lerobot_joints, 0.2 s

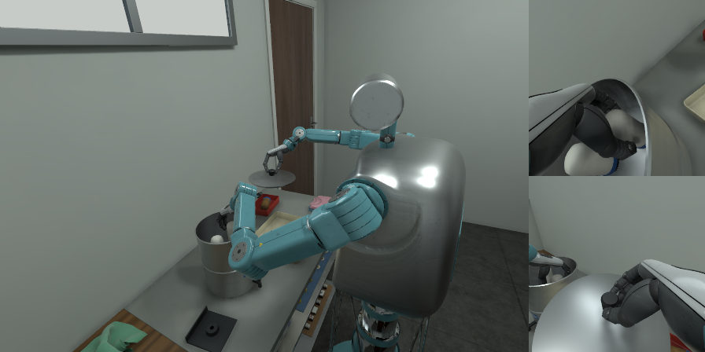R joints 78 49 -69 82 108 -50 9, 570 -177 371, -16 58 -80, 92 37 9, 22, tips 15 27 124, 21 67 125, 4 60 125. L joints 56 22 -55 91 23 -86 56, 568 126 229, -1 -1 -100, -99 -11 1, 58, tips 15 -10 124, 21 -83 125, 4 -83 125. Torso joints 399. Base. Camera -113 722 851, 58 -71 -41, -80 -60 -9
{"right_j1.pos": 77.9, "right_j2.pos": 49.5, "right_j3.pos": -69.1, "right_j4.pos": 81.7, "right_j5.pos": 108.4, "right_j6.pos": -50.5, "right_j7.pos": 9.4, "right_grip.pos": 23, "right_thumb_x.pos": 15.4, "right_thumb_y.pos": 27.0, "right_thumb_z.pos": 124.4, "right_index_x.pos": 21.1, "right_index_y.pos": 67.0, "right_index_z.pos": 125.0, "right_middle_x.pos": 4.1, "right_middle_y.pos": 60.1, "right_middle_z.pos": 124.9, "left_j1.pos": 55.6, "left_j2.pos": 22.3, "left_j3.pos": -54.8, "left_j4.pos": 91.2, "left_j5.pos": 23.4, "left_j6.pos": -85.6, "left_j7.pos": 56.2, "left_grip.pos": 60, "left_thumb_x.pos": 15.2, "left_thumb_y.pos": -10.0, "left_thumb_z.pos": 124.3, "left_index_x.pos": 21.5, "left_index_y.pos": -83.0, "left_index_z.pos": 125.3, "left_middle_x.pos": 4.3, "left_middle_y.pos": -83.1, "left_middle_z.pos": 125.0, "t1.pos": 399.0, "forward.pos": 0.0, "left.pos": 0.0, "turn_left.pos": 0.0}

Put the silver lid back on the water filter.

{"right_j1.pos": 78.1, "right_j2.pos": 49.6, "right_j3.pos": -69.0, "right_j4.pos": 81.8, "right_j5.pos": 108.4, "right_j6.pos": -50.6, "right_j7.pos": 9.6, "right_grip.pos": 7, "right_thumb_x.pos": 15.8, "right_thumb_y.pos": 36.5, "right_thumb_z.pos": 122.5, "right_index_x.pos": 20.6, "right_index_y.pos": 62.1, "right_index_z.pos": 124.3, "right_middle_x.pos": 4.1, "right_middle_y.pos": 57.1, "right_middle_z.pos": 123.8, "left_j1.pos": 57.5, "left_j2.pos": 12.9, "left_j3.pos": -55.3, "left_j4.pos": 83.4, "left_j5.pos": 12.4, "left_j6.pos": -102.1, "left_j7.pos": 78.9, "left_grip.pos": 60, "left_thumb_x.pos": 15.2, "left_thumb_y.pos": -10.6, "left_thumb_z.pos": 124.3, "left_index_x.pos": 21.0, "left_index_y.pos": -82.5, "left_index_z.pos": 125.3, "left_middle_x.pos": 4.3, "left_middle_y.pos": -82.8, "left_middle_z.pos": 125.5, "t1.pos": 397.3, "forward.pos": 0.0, "left.pos": 0.0, "turn_left.pos": 0.0}
